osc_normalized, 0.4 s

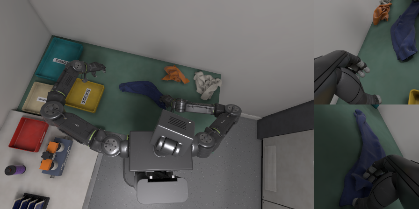R 391 -84 21, 3 3 -100, 75 66 4, 41, tips 13 12 104, 17 66 105, 3 66 105, -10 66 102, -23 68 92. L 553 347 131, 5 -7 -100, -54 84 -9, 45, tips 13 -10 104, 18 -68 105, 3 -68 105, -10 -68 102, -23 -70 92. Base. Camera 6 103 1213, 30 -11 -95, -2 -99 11

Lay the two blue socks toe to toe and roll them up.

[0.000, 0.003, -0.011, 0.000, 0.000, 0.000, 0.08, 0.000, 0.020, 0.000, 0.000, -0.015, -0.002, 0.000, -0.021, 0.000, 0.000, -0.019, 0.000, 0.000, -0.020, 0.000, 0.000, 0.000, 0.000, 0.000, 0.000, 0.000, -0.12, 0.000, 0.000, 0.000, 0.000, 0.000, 0.000, 0.000, 0.000, 0.000, 0.000, 0.000, 0.000, 0.000, 0.000, 0.000, 0.000, 0.000, 0.000]
